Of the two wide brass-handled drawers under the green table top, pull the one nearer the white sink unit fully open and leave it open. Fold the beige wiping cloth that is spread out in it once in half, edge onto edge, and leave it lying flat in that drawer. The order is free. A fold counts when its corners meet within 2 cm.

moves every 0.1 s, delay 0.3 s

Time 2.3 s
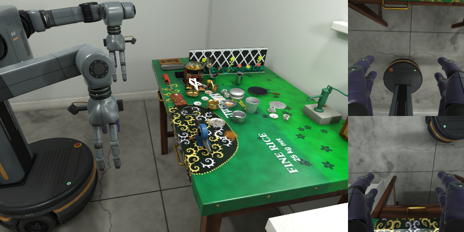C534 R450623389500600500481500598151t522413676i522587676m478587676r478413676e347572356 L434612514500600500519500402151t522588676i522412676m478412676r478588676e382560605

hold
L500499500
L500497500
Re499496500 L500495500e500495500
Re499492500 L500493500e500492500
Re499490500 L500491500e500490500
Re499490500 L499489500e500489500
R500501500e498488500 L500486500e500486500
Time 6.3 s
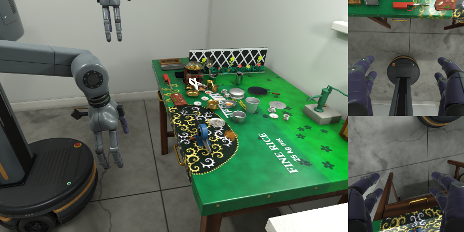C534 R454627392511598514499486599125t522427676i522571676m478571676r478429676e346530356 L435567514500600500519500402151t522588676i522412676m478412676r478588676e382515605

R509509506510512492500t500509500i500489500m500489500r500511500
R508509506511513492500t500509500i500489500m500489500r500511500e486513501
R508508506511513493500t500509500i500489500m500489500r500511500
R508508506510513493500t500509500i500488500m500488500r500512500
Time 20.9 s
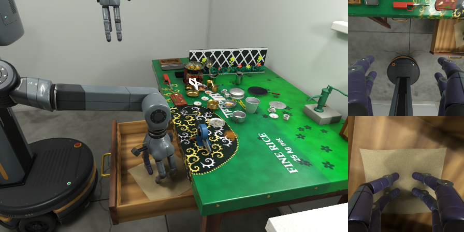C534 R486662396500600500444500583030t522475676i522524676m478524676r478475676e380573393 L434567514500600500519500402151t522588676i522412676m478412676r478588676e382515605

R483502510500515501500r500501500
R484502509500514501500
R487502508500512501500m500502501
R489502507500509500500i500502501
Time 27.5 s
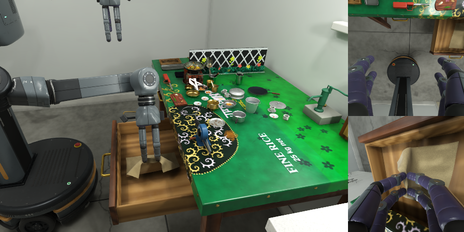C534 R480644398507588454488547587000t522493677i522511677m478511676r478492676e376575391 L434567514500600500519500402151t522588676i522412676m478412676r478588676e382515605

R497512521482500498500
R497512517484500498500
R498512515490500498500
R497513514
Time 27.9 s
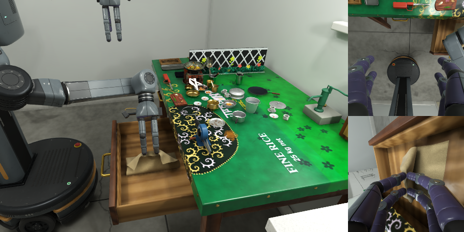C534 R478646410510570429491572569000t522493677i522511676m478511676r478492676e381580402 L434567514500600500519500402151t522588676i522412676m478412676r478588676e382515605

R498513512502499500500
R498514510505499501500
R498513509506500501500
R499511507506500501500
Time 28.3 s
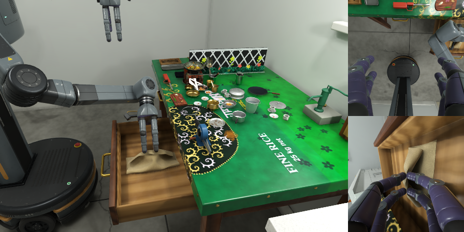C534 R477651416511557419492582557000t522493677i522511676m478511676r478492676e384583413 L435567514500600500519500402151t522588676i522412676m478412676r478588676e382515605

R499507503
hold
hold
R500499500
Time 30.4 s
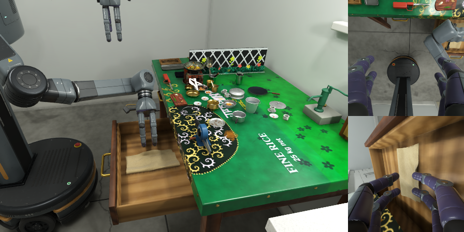C534 R475650428511568427490573567031t522475676i522525676m478525676r478475676e383585414 L435567514500600500519500402151t522588676i522412676m478412676r478588676e382515605

R495476494516500503500
R495477494515501503500
R496480495514501503500
R497484496511500502500
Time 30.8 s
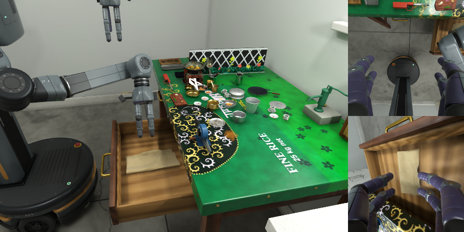C534 R473639427509583446488555583059t522460676i522539676m478539676r478461676e379583404 L435567514500600500519500402151t522588676i522412676m478412676r478588676e382515605

R498490498507500501500
hold
hold
hold
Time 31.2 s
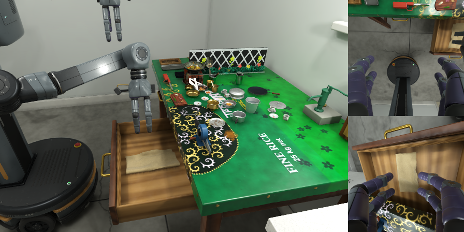C534 R471631426506592462487539591060t522460676i522540676m478539676r478461676e375581396 L435567514500600500519500402151t522588676i522412676m478412676r478588676e382515605

R504508500504499501500t500503500i500497500m500497500r500503500
R509518500508498502500t500511500i500489500m500489500r500511500
R513526500512497503500t500512500i500488500m500488500r500512500
R515531500516497503500t500508500i500493500m500493500r500507500
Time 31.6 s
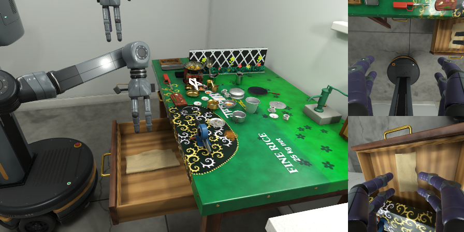C534 R471631426506593464486537592060t522460676i522539676m478539676r478461676e374580396 L435567514500600500519500402151t522588676i522412676m478412676r478588676e382515605

R516533500517496503500t500504499i500494499m500494499r500506499
R516533500516496502500t500503500i500497500m500497500r500503500
R513532500513497501500t500503499i500497499m500497499r500503499
R508530500509498501500t500505498i500493498m500493498r500507498
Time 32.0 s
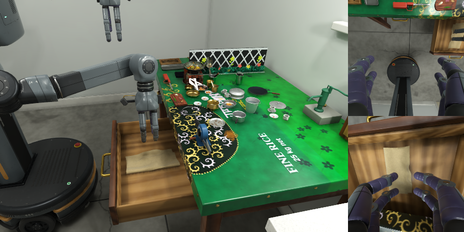C534 R477644427502599483481517597037t522472676i522529676m478529676r478471676e375581397 L435567514500600500519500402151t522588676i522412676m478412676r478588676e382515605

R504525501t500501500i500498500m500498500r500502500
R501518500t500503500i500495499m500495499r500505499
R500509500t500497501i500503501m500503501r500497501
R499503500t500498501i500502501m500502501r500498501
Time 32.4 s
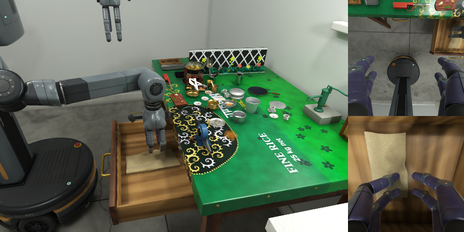C534 R481656427499600499477501597029t522476675i522524675m478524675r478476675e377582401 L435567514500600500519500402151t522588676i522412676m478412676r478588676e382515605

Rt500498501
hold
Rt500504500i500497500m500497500r500503500
Rt500505500i500495500m500495500r500504500
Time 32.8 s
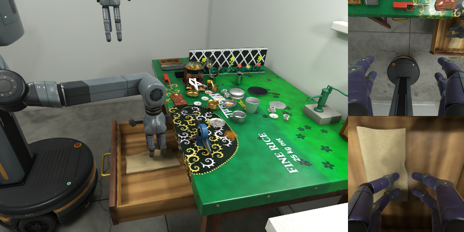C534 R481661427500600500477500597030t522475676i522524676m478524676r478476675e377583402 L435567514500600500519500402151t522588676i522412676m478412676r478588676e382515605

Rt500505500r500504500
Rt500505500i500495500m500495500r500504500
Rt500505500i500495500m500495500r500504500
Rt500505500i500495500m500495500r500504500
Rt500505500i500495500m500495500r500504500
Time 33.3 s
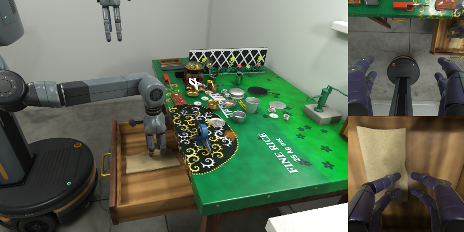C534 R481661427500600499477501597021t522480676i522520676m478520676r478479676e377583402 L435567514500600500519500402151t522588676i522412676m478412676r478588676e382515605

Rt500505500i500495500m500495500r500504500
Rt500505500i500495500m500495500r500504500
Rt500505500i500495500m500495500r500504500
Rt500505500i500495500m500495500r500505500
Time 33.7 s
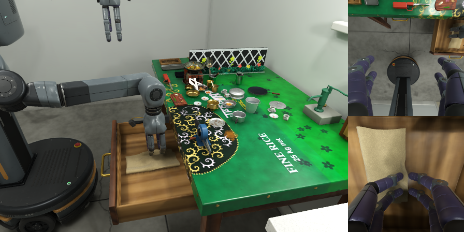C534 R481661427500600499477501597009t522486676i522515676m478515676r478484676e377583402 L435567514500600500519500402151t522588676i522412676m478412676r478588676e382515605

Rt500505500i500495500m500495500r500505500
Rt500506499i500494499m500495500r500505500
Rt500506499i500493499m500494500r500505500
Ri500493499r500506499
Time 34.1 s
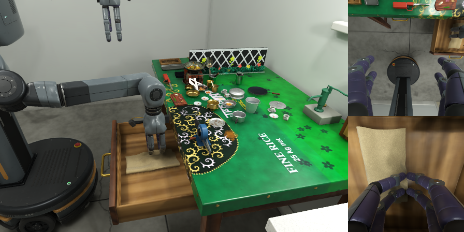C534 R481661427500600499477501597000t522492676i522510676m478509676r478489676e377583402 L435567514500600500519500402151t522588676i522412676m478412676r478588676e382515605

Rr500507499
Ri500493497m500494497r500505498
Rt500509496i500488494m500489495r500510495
R500499500t500511495i500485493m500486493r500513494
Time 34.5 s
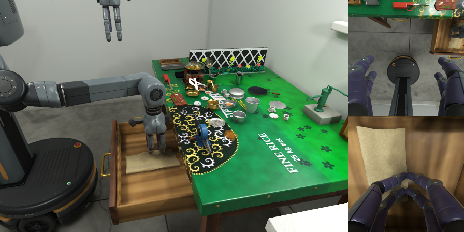C534 R481661427500600499477501597000t522494678i522509678m478506678r478491677e377583402 L435567514500600500519500402151t522588676i522412676m478412676r478588676e382515605

R500494500m500486494
R500488499
R500484498
R501484497
R501490498
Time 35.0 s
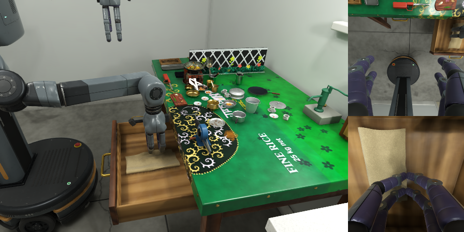C534 R482659427500600499477501597000t522495677i522509678m478506677r478491677e377583402 L435567514500600500519500402151t522588676i522412676m478412676r478588676e382515605

R500496499
Rt500500499i500497498m500500499r500503499
R500500500
hold
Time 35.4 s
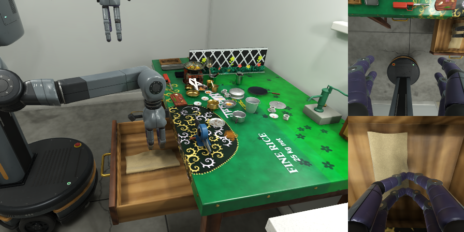C534 R482654426500600499477501597000t522495677i522509678m478505677r478491677e377582400 L435567514500600500519500402151t522588676i522412676m478412676r478588676e382515605

hold
Rt500502498i500495498m500496498r500504498
hold
Rt500503499i500494498m500495498r500505498
Rt500505498i500493497m500494497r500507497
hold
Rt500504499i500494498m500495498r500506498
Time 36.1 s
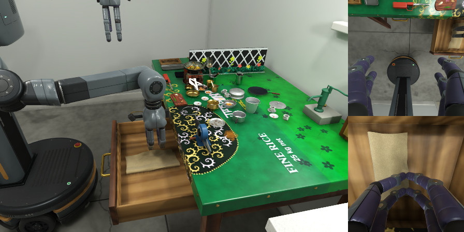C534 R482654426500600499477501597000t522493676i522508677m478507677r478492676e377582400 L435567514500600500519500402151t522588676i522412676m478412676r478588676e382515605

Rt500503499i500495498r500505498
R502501501t500497499i500501499m500502499r500499499
R503501502t500488499i500511499m500511499r500489499
R504502502t500483499i500516499m500517499r500484499
R504503501i500515500r500485500
R503504501t500493500i500508500
R503505502t500499500m500503500r500497500
R502507502
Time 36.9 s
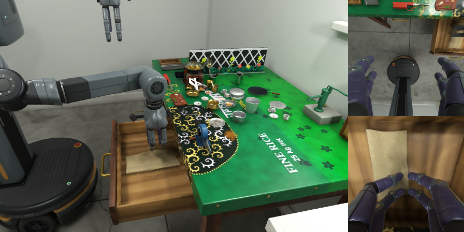C534 R483654427500600500477500597009t522485676i522514676m478513676r478487676e378582401 L435567514500600500519500402151t522588676i522412676m478412676r478588676e382515605

R501508501
R501508500
R501508500
R500509500
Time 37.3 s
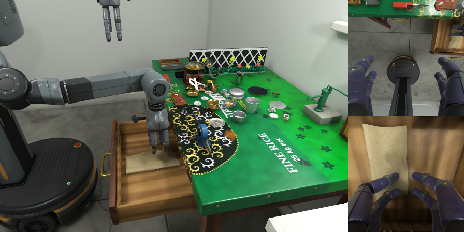C534 R484657427500600499477500597030t522475676i522525676m478525676r478475676e380582403 L435567514500600500519500402151t522588676i522412676m478412676r478588676e382515605

R500508500
hold
R499502500
Rr500499501
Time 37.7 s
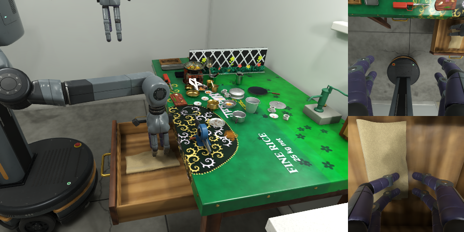C534 R485661428500600500477500597030t522476676i522525676m478525676r478475676e380582404 L435567514500600500519500402151t522588676i522412676m478412676r478588676e382515605

Rt500499501
Rt500504501i500495500m500496500r500503501
hold
Rt500505500i500495500m500496500r500504500
Rt500506499i500495500m500496500r500505500
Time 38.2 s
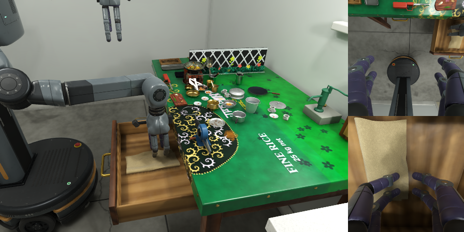C534 R485662427500600499477501597030t522476676i522525676m478525676r478476675e380582404 L434567514500600500519500402151t522588676i522412676m478412676r478588676e382515605

Rt500506500i500495500m500496500r500505500
Rt500505500i500495500m500496500r500504500
Rt500505500i500495500m500496500r500504500
Rt500505500i500495500m500496500r500504500
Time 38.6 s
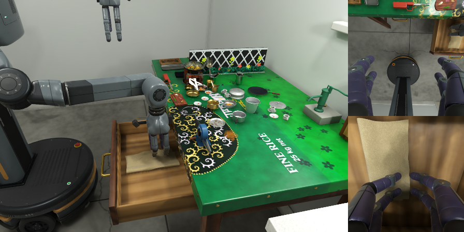C534 R485662427500600499477501597018t522482676i522519676m478520676r478480676e380582404 L434567514500600500519500402151t522588676i522412676m478412676r478588676e382515605

Rt500505500i500495500m500496500r500504500
Rt500505500i500495500m500495500r500504501
Rt500505500i500495500m500495500r500504501
Rt500505500i500494499m500495500r500504500
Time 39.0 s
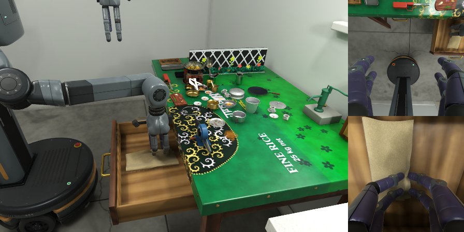C534 R485662427500600499477501597005t522488676i522513676m478515676r478485675e380582405 L434567514500600500519500402151t522588676i522412676m478412676r478588676e382515605

Rt500500499i500493499m500495500r500505500
Rt500500499i500497499m500495500r500505500
Rm500494500r500505500
Rm500493499r500501499
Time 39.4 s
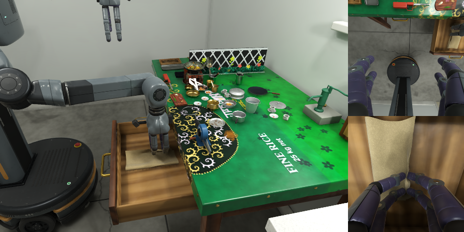C534 R485661427500600499477501597000t522491677i522511677m478510676r478489676e380582404 L434567514500600500519500402151t522588676i522412676m478412676r478588676e382515605

Rt500504499i500494498m500495498r500505498
Rt500507497i500489496m500491495r500510496
R499502500t500508496i500487494m500489494r500512495
R499497499r500512495
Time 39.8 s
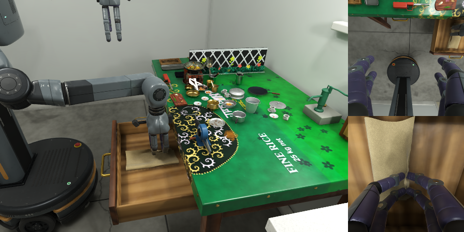C534 R485661427501600499477501597001t522490677i522510677m478508678r478491677e380582404 L434566514500600500519500402151t522588676i522412676m478412676r478588676e382515605

R500490498
R501482497t500508497
R501480497
R500488498
hold
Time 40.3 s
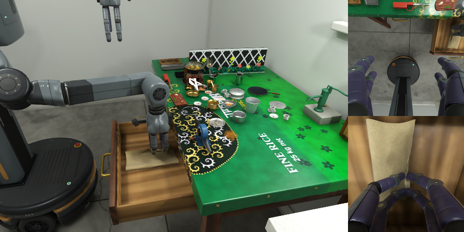C534 R485660427500600499477501597000t522490676i522509677m478506676r478493676e380582404 L435567514500600500519500402151t522588676i522412676m478412676r478588676e382515605

hold
hold
hold
R501500499496500499500
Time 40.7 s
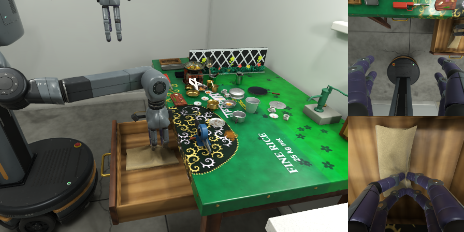C534 R485654426500600499477501597000t522490676i522509677m478507676r478493676e380581402 L434567514500600500519500402151t522588676i522412676m478412676r478588676e382515605

R502501499492501498500
R502503498488503498500
R502504498485503497500
R502504499483503497500
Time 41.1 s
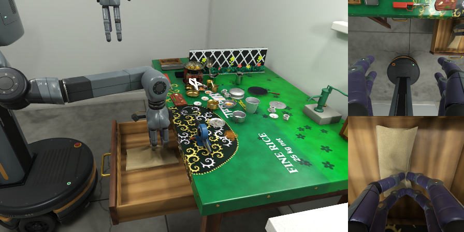C534 R485654426500600497477503597000t522490676i522509677m478507676r478493676e380581402 L434567514500600500519500402151t522588676i522412676m478412676r478588676e382515605

R502504499483503496500
R502506500484503496500i500488495
R501508501485503497500
R502506501487503497500
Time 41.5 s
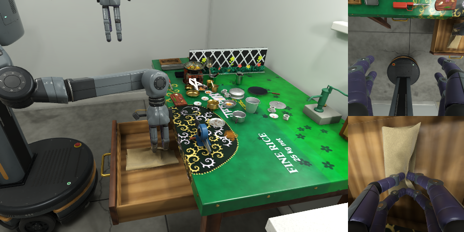C534 R486656424503597476482524595000t522490676i522509677m478507676r478493676e382581406 L435567514500600500519500402151t522588676i522412676m478412676r478588676e382515605

R502505502489502498500
hold
R500501501498500499500
hold
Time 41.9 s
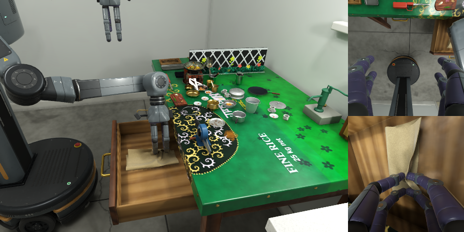C534 R487658424506590457487543589000t522490677i522509677m478507676r478493676e385582412 L435567514500600500519500402151t522588676i522412676m478412676r478588676e382515605

hold
hold
R499495498498498497500
R499490495497496494500
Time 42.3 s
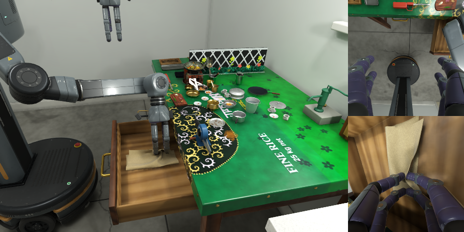C534 R487659424507587450489550586000t522490677i522509676m478507676r478493676e386583415 L435567514500600500519500402151t522588676i522412676m478412676r478588676e382515605

R499486492496495493500
R499484490495495492500
R499484488494495492500
R500486485494496494500
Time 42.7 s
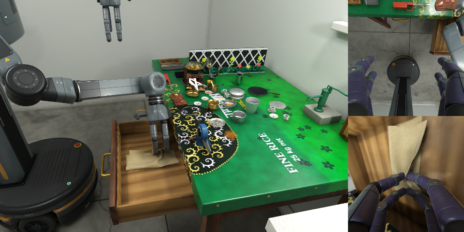C534 R487658423510585449489552585000t522490677i522509676m478507676r478493676e383583411 L435567514500600500519500402151t522588676i522412676m478412676r478588676e382515605

R501488484495497495500
R501491485496497496500
R501494489497498497500
R501497492
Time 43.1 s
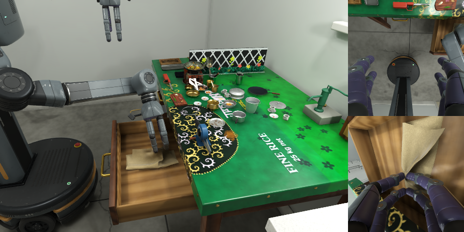C534 R487651418524579444489560579000t522490677i522508676m478507676r478493676e379582402 L435567514500600500519500402151t522588676i522412676m478412676r478588676e382515605

R500499496
R500499498
hold
hold
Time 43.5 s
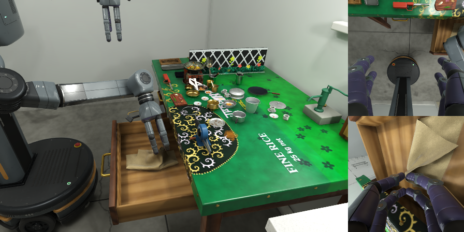C534 R488647412530575441489564576000t522490677i522508676m478507676r478493676e377580398 L434567514500600500519500402151t522588676i522412676m478412676r478588676e382515605

hold
R499502505
R498504510
R498507514502500500500
R498509516504500501500
